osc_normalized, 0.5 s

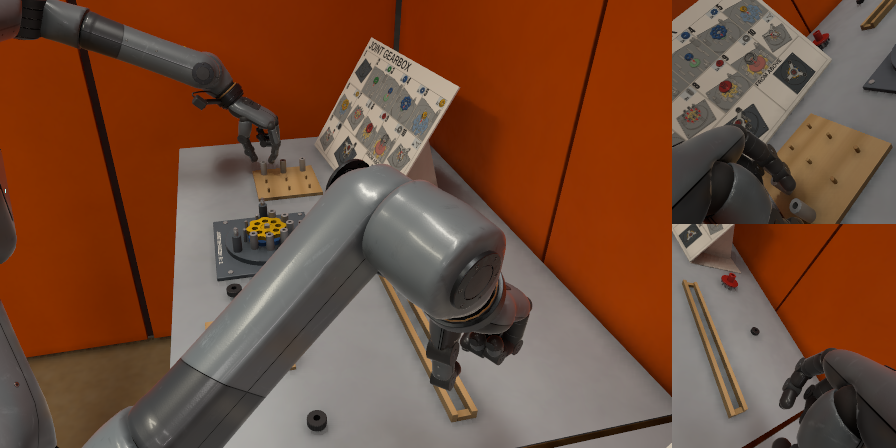R 478 -441 162, 0 0 -100, 96 28 0, 15, tips 17 24 108, 26 68 109, 6 44 75, -13 40 67. L 611 349 52, 4 -2 -100, -81 58 -5, 13, tips 16 -26 123, 25 -67 125, 6 -44 75, -13 -40 66. Base. Camera 170 -708 559, 44 73 -52, 86 -51 0

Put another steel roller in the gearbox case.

[0.000, 0.000, 0.000, 0.000, 0.000, 0.000, 0.69, 0.000, 0.000, 0.000, 0.000, 0.000, 0.000, 0.000, 0.000, 0.000, 0.000, 0.000, 0.000, 0.002, -0.001, -0.065, -0.003, -0.007, 0.005, 0.74, 0.000, 0.000, 0.000, 0.000, 0.000, 0.000, 0.000, 0.000, 0.000, 0.000, 0.000, 0.000, 0.000, 0.000, 0.000]
